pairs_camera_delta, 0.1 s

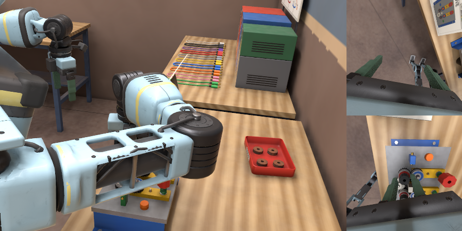R -118 111 931, -5 89 45, 100 1 9, 34. L -358 -81 1115, -5 89 45, 62 38 -68, 110. Base. Camera 654, 6 -89 -45

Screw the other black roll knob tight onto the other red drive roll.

R: position x=+0 y=+1 z=+1 rotation rx=+1.0 ry=-22.7 rz=-11.6 | L: position x=+0 y=+1 z=+0 rotation rx=+0.0 ry=+0.0 rz=+0.1 | base forward=+0 left=+0 turn_left=+0.0
